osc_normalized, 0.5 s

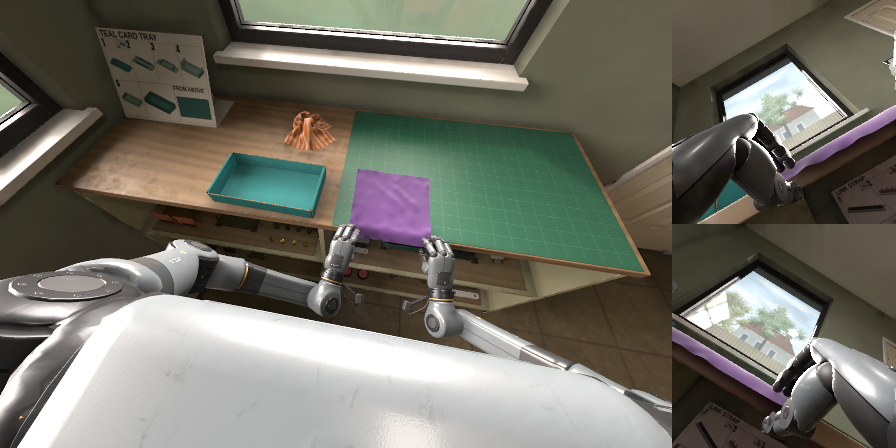R 445 -206 807, 93 16 -34, 34 0 94, 31, tips 17 4 123, 24 50 124, 6 54 125, -13 51 121. L 443 12 807, 92 -18 -34, -34 0 -94, 21, tips 17 -14 124, 24 -49 124, 6 -54 126, -13 -52 121. Base. Head 10 60. Camera 114 12 1418, 49 9 -87, 17 -98 0

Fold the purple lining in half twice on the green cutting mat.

[0.000, 0.000, 0.000, 0.000, 0.000, 0.000, 0.95, 0.005, 0.148, -0.008, -0.003, -0.042, -0.013, 0.000, -0.022, -0.008, 0.002, -0.001, -0.003, 0.000, 0.000, 0.000, 0.000, 0.000, 0.000, 1.00, 0.006, -0.128, -0.015, 0.000, 0.039, -0.014, 0.000, 0.020, -0.011, -0.003, 0.013, -0.001, 0.000, 0.000, 0.000, 0.000, 0.000]
